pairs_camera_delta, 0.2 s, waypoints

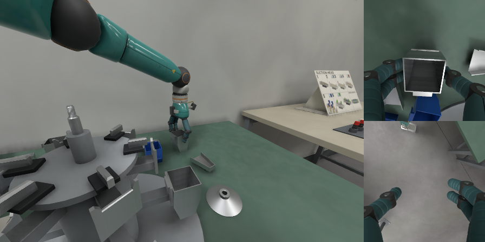R 449 -14 -148, 0 94 35, 26 -34 90, 76, tips 0 -47 145, 12 46 147, -12 46 146. L -9 63 548, -1 93 37, 58 31 -75, 51, tips 0 33 145, 12 -34 146, -12 -34 146. Base. Head 30 21. Camera 322, 0 -93 -36

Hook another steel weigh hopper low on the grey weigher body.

R: position x=+0 y=+0 z=+0 grip=+1 thumb thumb_x=+0 thumb_y=+0 thumb_z=+0 index index_x=+0 index_y=+0 index_z=+0 middle middle_x=+0 middle_y=+0 middle_z=+0 | L: position x=+0 y=-7 z=-3 grip=-15 thumb thumb_x=+0 thumb_y=-18 thumb_z=-4 index index_x=+0 index_y=+15 index_z=-2 middle middle_x=+0 middle_y=+15 middle_z=-2 | base forward=+0 left=+0 turn_left=+0.0
